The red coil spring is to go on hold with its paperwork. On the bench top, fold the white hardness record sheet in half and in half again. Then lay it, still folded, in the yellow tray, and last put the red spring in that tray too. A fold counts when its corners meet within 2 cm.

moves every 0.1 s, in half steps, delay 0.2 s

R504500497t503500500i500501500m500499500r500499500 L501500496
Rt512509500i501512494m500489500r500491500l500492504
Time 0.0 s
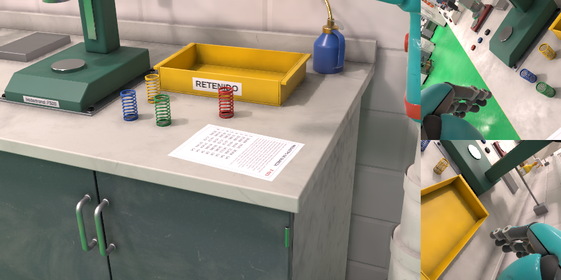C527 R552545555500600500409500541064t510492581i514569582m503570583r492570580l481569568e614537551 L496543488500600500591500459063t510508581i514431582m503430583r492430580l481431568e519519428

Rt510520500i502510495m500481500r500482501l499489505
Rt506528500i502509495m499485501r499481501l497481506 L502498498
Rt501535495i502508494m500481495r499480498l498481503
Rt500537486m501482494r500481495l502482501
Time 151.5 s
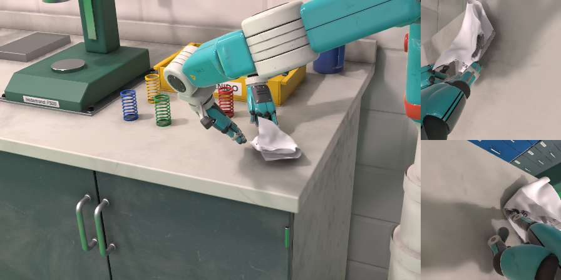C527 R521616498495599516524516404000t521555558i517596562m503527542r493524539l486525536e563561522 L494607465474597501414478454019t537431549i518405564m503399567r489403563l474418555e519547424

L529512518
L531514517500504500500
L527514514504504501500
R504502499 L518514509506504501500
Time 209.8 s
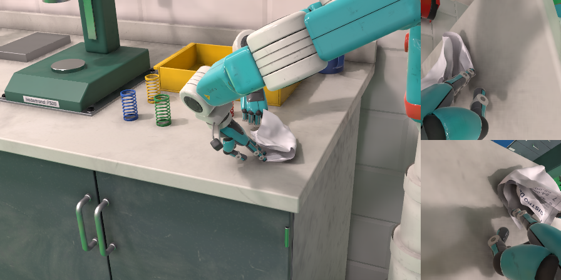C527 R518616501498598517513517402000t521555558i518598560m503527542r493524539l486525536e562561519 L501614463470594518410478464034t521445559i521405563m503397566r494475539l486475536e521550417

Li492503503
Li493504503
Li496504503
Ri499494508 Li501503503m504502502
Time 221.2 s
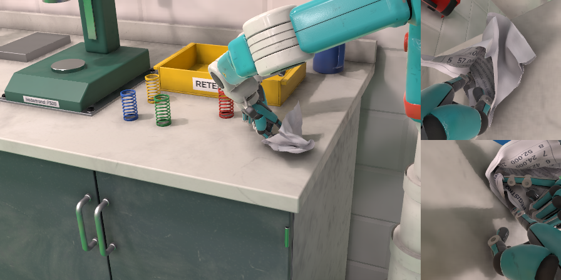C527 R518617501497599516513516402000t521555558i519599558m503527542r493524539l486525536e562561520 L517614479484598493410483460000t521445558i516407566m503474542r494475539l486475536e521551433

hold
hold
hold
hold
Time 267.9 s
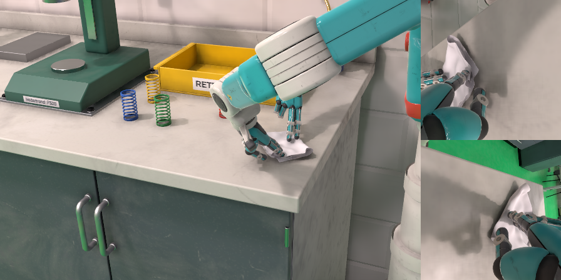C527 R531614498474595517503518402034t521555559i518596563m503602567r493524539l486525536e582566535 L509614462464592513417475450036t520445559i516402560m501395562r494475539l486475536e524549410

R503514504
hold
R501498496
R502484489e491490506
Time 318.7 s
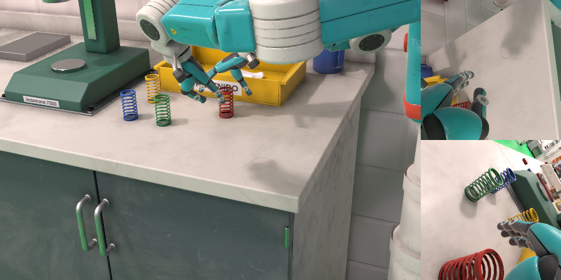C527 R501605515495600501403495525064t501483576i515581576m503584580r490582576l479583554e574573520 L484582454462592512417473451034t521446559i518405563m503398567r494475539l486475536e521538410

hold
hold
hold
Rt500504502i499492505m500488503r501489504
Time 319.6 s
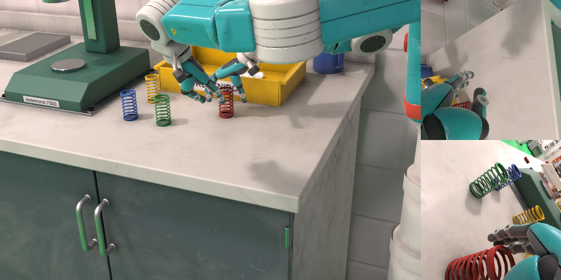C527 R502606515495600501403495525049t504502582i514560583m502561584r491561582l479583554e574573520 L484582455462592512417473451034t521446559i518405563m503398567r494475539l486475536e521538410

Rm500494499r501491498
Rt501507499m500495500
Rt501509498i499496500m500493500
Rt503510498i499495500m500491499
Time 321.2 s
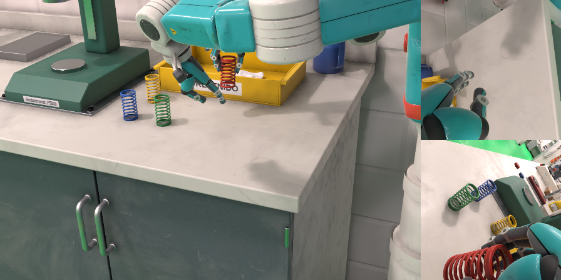C527 R505584519495600501404495526025t512513582i514547582m503547582r492545580l479583554e573568526 L484582454462592512417473451034t521446559i518405563m503398567r494475539l486475536e521538410

R558496580500508500500
R558498580500508500500
R557498578500508500500
R557502578502508500500
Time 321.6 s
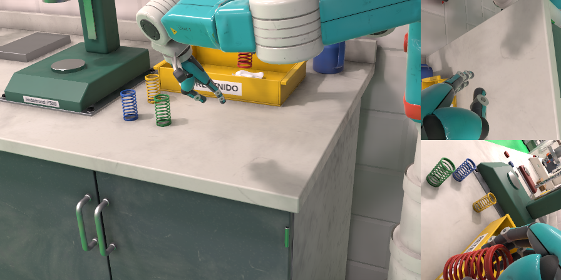C527 R517583535495600501405495532025t512512582i514547582m503547582r492545580l479583554e584567535 L484582455462592512417473451034t521446559i518405563m503398567r494475539l486475536e521539410

R557508576502508500500
R546528561
R529558540500502500500
R513572520500502500500
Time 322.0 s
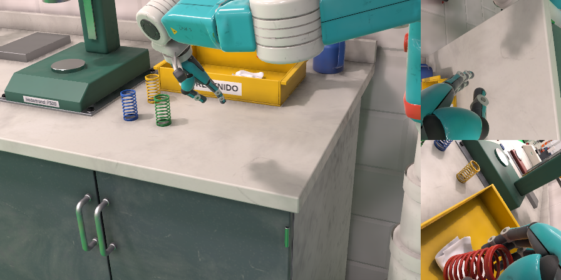C527 R526586548495600502407495536025t512513582i514547582m503547582r492545580l479583554e597565541 L485582455462592512417473451034t521446559i518405563m503398567r494475539l486475536e521539410

R507564507
R504548499
R502536500
R502524500
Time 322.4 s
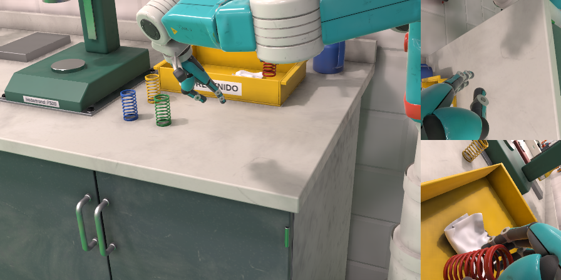C527 R528600551495600502407495536025t512512582i514547582m503547582r492545580l479583554e600569538 L484582455462592512417473451034t521446559i518405563m503398567r494475539l486475536e521539410

hold
hold
hold
hold
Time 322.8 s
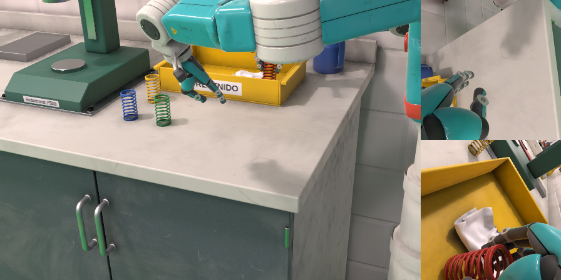C527 R528602552495600502407495536025t512512582i514547582m503547582r492545580l479583554e600570537 L484582455462592512417473451034t521446559i518405563m503398567r494475539l486475536e521539410

hold
R501498496
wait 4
R502502500
R502506500
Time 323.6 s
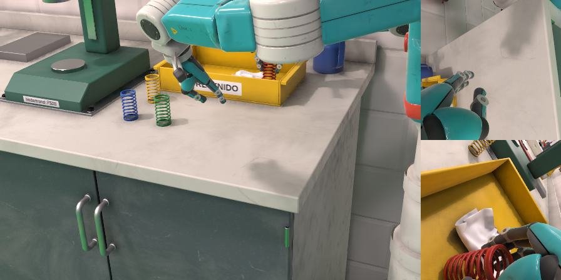C527 R527603551495600502407495536025t512512582i514547582m503547582r492545580l479583554e599570537 L484582455462592512417473451034t521446559i518405563m503398567r494475539l486475536e521539410

R504508499
R504508497
R502508498
R502508498
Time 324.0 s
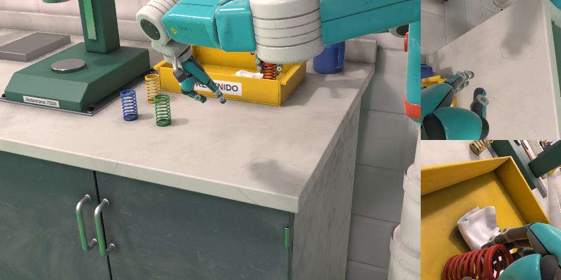C527 R528604551495600502407495536025t512512582i514547582m503547582r492545580l479583554e600570537 L484582455462592512417473451034t521446559i518405563m503398567r494475539l486475536e521539410

R502508500
R502498500
Ri500499501m500500501
R504498499i500498502m500501502
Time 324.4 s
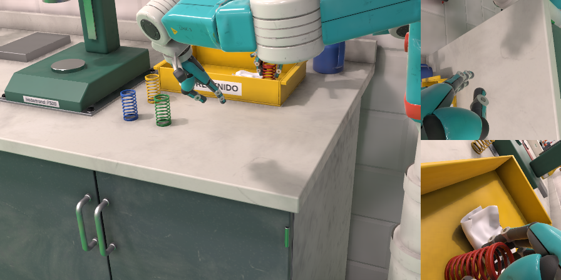C527 R527605551495600502407495536025t512513582i514548582m503548582r492545580l479583554e599570536 L484582455462592512417473451034t521446559i518405563m503398567r494475539l486475536e521539410

Ri500496501
Rt499512497i500491500m500495500
Rt499508498i500488499m500492499
Rt497493500i500505500m500506500r500506500
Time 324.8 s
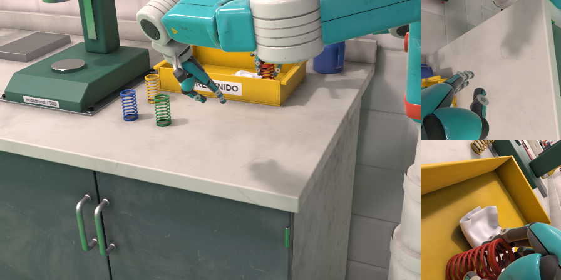C527 R527605551495600502407495536026t512517581i514552584m502553584r492546581l479583554e599570537 L485582455462592512417473451034t521446559i518405563m503398567r494475539l486475536e521539410

Rt496483501i500512500m500518500r500517500
Rt495476499i499518498m501521499r500519500
Rt497482499i499514497m500513498
Rt499495499i500505499m500501499
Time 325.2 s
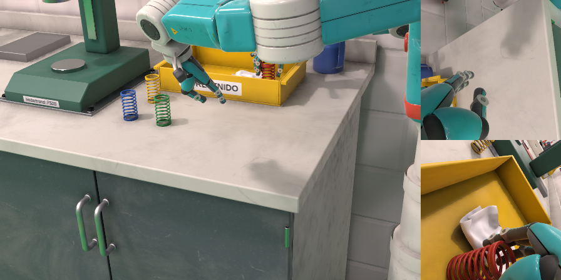C527 R527605551495600502407495536053t508502583i514562584m502567585r492560581l479583554e599570537 L484582455462592512417473451034t521446559i518405563m503398567r494475539l486475536e521539410

Rt500503500i500499500m500495499
Rt500504501i501500500r500501500
Ri500499499
Rt500501500i500499500
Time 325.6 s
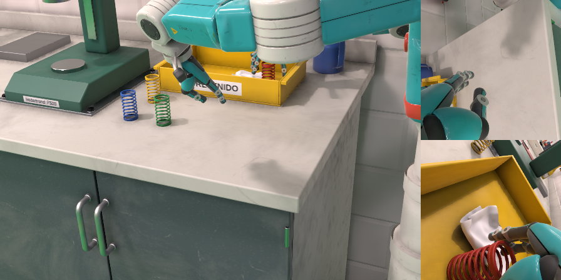C527 R527605551495600502407495536059t507497582i514566583m503566583r492565581l479583554e599570537 L484582455462592512417473451034t521446559i518405563m503398567r494475539l486475536e521539410

Rt500501500
hold
hold
R502484500 Lt504498500r500501516l500501514
R502468500 Lt510494499r498481538l494483532
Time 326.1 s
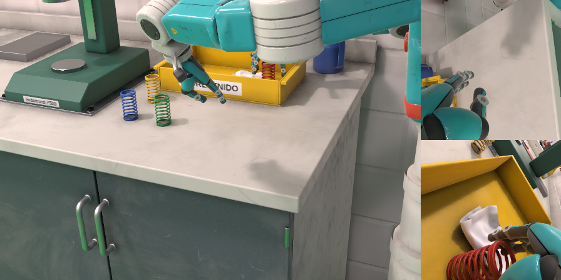C527 R527605551495600502407495536057t507498582i514565583m503566583r492566581l479583554e599570537 L484582455462592512417473451034t521446559i518405563m503398567r494475539l486475536e521539410

R504450497 Lt513491496r494443534l489451525
R506434497 Lt512488490r495429509l486447508
R513416492 Ll490461490
R524404486 Lt502494492l498484489
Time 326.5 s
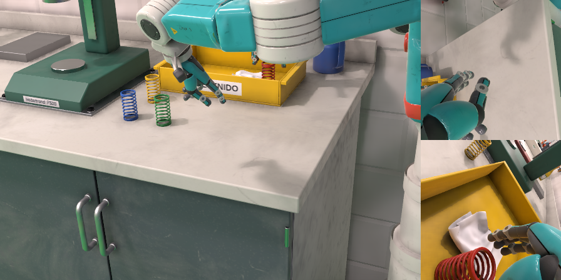C527 R528595551495600502407495536057t507498582i514565583m503566583r492566581l479583554e600568539 L484582455462592512417473451026t534437556i518405563m503398567r489427580l476435568e521539410

R543410475 Ll501494494
R557422466 Lt500499499r500498498l501498498
R557440466 Lt500500501r500498498l501500500
R544456473500500500500 Lr500498498
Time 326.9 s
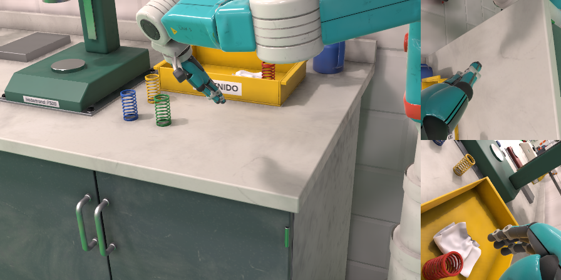C527 R537575546495600502407494536057t507498582i514565583m503566583r492566581l479583554e604562544 L485582455462592512417473451019t537431549i518405563m503398567r488405565l474420557e521539410

R526476484 Ll500500499
Lr500499499l499499499
hold
hold
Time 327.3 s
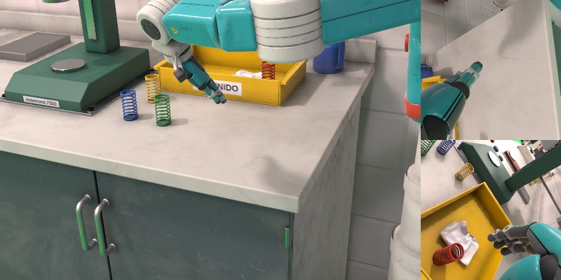C527 R541571543495600502407494536057t507498582i514565583m503566583r492566581l479583554e608559545 L484582455462592512417473451020t536431550i518405563m503398567r488403564l474419556e521539410

Ll500500499
hold
hold
Ll500501500
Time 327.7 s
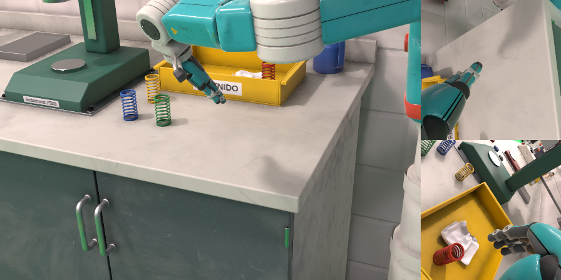C527 R541571543495600502407494536057t507498582i514565583m503566583r492566581l479583554e608559545 L485582455462592512417473451020t536431550i518405563m503398567r488403563l474419557e521539410

hold
Ll500501500
Ll500498497
hold
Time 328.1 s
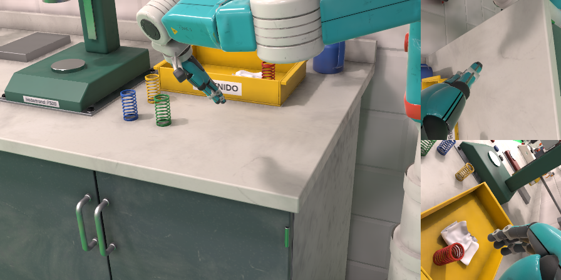C527 R541571543495600502407494536057t507498582i514565583m503566583r492566581l479583554e608559545 L484582455462592512417473451020t536431550i518405563m503398567r488403563l474422560e521539410

done
